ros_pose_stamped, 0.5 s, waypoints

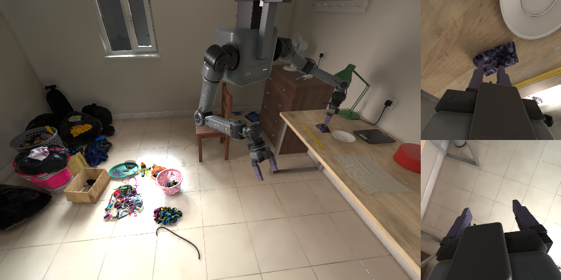R 445 -249 963, 57 0 -82, 0 -100 0, 94. L 317 655 868, 0 0 -100, 23 -97 0, 32. Base. Camera 765 -820 1607, -65 47 -60, 59 81 0
right_pose: {position: {x: 0.4453, y: -0.2494, z: 0.9633}, orientation: {x: -0.955, y: -0.001, z: -0.297, w: 0.001}}
right_gripper: {position: 0.0940}
left_pose: {position: {x: 0.3168, y: 0.6551, z: 0.8681}, orientation: {x: 0.993, y: 0.116, z: -0.002, w: 0.000}}
left_gripper: {position: 0.0322}
base: {forward: 0.0000, left: 0.0000, turn_left: 0.000}

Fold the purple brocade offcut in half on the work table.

right_pose: {position: {x: 0.4453, y: -0.2491, z: 0.9632}, orientation: {x: -0.955, y: -0.001, z: -0.297, w: 0.001}}
left_pose: {position: {x: 0.3040, y: 0.6546, z: 0.8635}, orientation: {x: 0.998, y: -0.060, z: -0.003, w: -0.001}}
base: {forward: 0.0004, left: 0.0002, turn_left: 0.000}
